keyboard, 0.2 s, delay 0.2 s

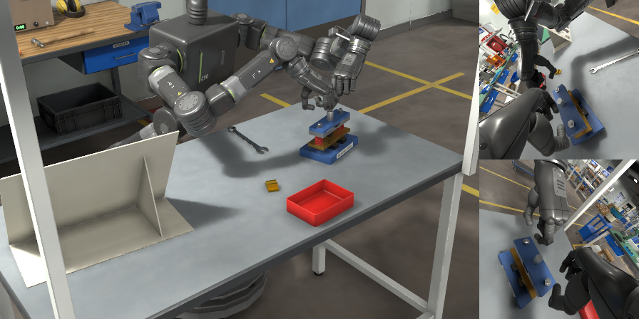R 206 755 1682, 0 100 0, 99 0 -13, 14, tips 18 26 106, 17 67 108, 6 43 74, -10 40 66, -21 39 59. L 284 754 1779, 0 100 0, 61 0 79, 14, tips 17 -26 106, 17 -65 107, 6 -44 74, -10 -40 66, -21 -38 60. Base. Camera 909, -2 47 88, 100 4 0

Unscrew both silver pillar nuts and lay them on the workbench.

R> a1 f19 s1 x1 thumb 0 1 1 middle 0 0 1 ring 0 -1 1 L> d1 f19 x1 middle 1 0 0
